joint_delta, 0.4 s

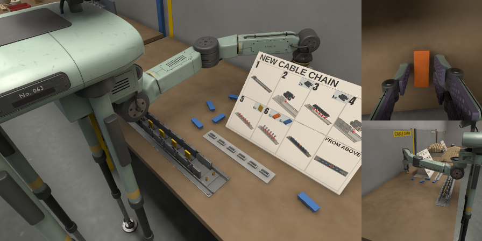R joints -3 98 88 54 -95 -96 -44, 834 -276 30, 0 0 -100, 13 99 0, 35. Torso joints 610. Base. Camera -38 -584 643, 47 57 -67, 74 -67 -4

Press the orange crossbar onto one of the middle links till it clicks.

R500500500499500499497465 B500500500
